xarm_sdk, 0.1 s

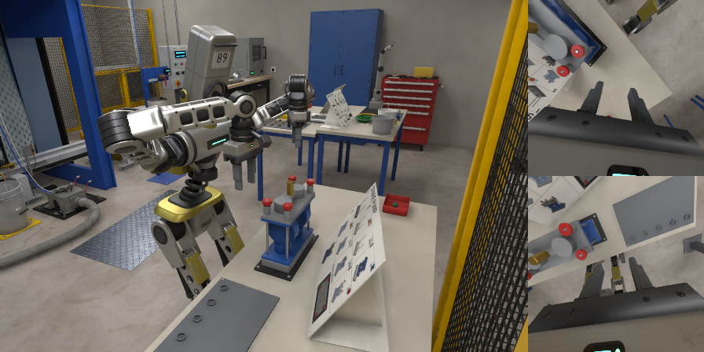R 378 -203 335, 0 0 -100, -2 -100 0, 45. L 325 186 340, 0 0 -100, -63 78 0, 45. Base. Camera 877 -859 696, -51 77 -39, 83 55 -1
right.set_servo_cartesian([377.6, -202.8, 335.5, -179.8, -0.2, -1.4])
right.set_gripper_position(349)
left.set_servo_cartesian([325.4, 186.5, 340.2, -180.0, -0.1, -141.3])
left.set_gripper_position(345)
base.move(0.0, 0.0, 0.0)

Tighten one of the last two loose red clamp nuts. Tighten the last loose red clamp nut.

right.set_servo_cartesian([373.6, -209.8, 338.4, -179.8, -0.2, 7.1])
left.set_servo_cartesian([325.4, 186.5, 340.2, -180.0, -0.1, -132.8])
